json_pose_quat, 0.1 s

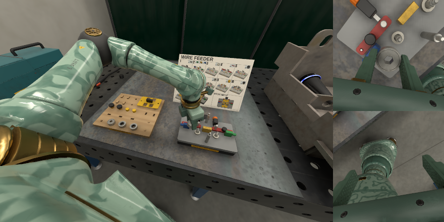R 335 -195 332, 0 0 -100, 0 -100 0, 110. L 468 136 115, 14 -12 -98, -64 -77 0, 38. Base. Head 35 44. Camera 147 47 494, 59 41 -70, 57 -82 0
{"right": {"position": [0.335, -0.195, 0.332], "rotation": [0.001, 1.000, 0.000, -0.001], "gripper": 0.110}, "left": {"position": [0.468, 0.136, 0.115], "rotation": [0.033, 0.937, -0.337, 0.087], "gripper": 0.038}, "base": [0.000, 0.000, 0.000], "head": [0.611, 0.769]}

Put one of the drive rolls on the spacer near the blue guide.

{"right": {"position": [0.335, -0.195, 0.333], "rotation": [0.000, 1.000, 0.000, 0.000]}, "left": {"position": [0.481, 0.111, 0.114], "rotation": [0.037, 0.935, -0.338, 0.097], "gripper": 0.029}}
